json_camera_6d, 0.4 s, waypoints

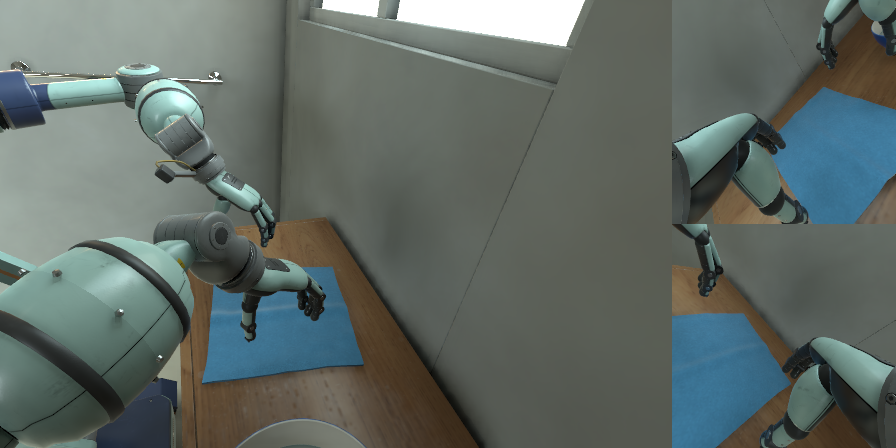R -87 145 524, -6 86 51, 77 -29 57, 80, tips 15 -1 124, 21 94 125, 4 94 125, -13 95 122. L -194 27 698, -12 84 54, -99 -11 -4, 80, tips 15 1 125, 21 -94 125, 4 -94 125, -13 -95 122. Camera 548, 11 -84 -53
{"right": {"position": [-0.087, 0.145, 0.524], "rotation": [-0.636, -0.426, 0.643, 0.769, -0.286, 0.571], "gripper": 0.080, "thumb": [0.015, -0.001, 0.124], "index": [0.021, 0.094, 0.125], "middle": [0.004, 0.094, 0.125], "ring": [-0.013, 0.095, 0.122]}, "left": {"position": [-0.194, 0.027, 0.698], "rotation": [-0.024, 0.538, -0.843, -0.993, -0.112, -0.043], "gripper": 0.080, "thumb": [0.015, 0.001, 0.125], "index": [0.021, -0.094, 0.125], "middle": [0.004, -0.094, 0.125], "ring": [-0.013, -0.095, 0.122]}}

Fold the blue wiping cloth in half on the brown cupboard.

{"right": {"position": [-0.120, 0.151, 0.507], "rotation": [-0.363, -0.534, 0.763, 0.925, -0.108, 0.364], "gripper": 0.080, "thumb": [0.015, -0.001, 0.124], "index": [0.021, 0.094, 0.125], "middle": [0.004, 0.094, 0.125], "ring": [-0.012, 0.095, 0.122]}, "left": {"position": [-0.188, 0.013, 0.722], "rotation": [0.172, 0.552, -0.816, -0.978, -0.003, -0.209], "gripper": 0.080, "thumb": [0.015, 0.001, 0.124], "index": [0.021, -0.094, 0.125], "middle": [0.004, -0.094, 0.125], "ring": [-0.013, -0.095, 0.122]}}
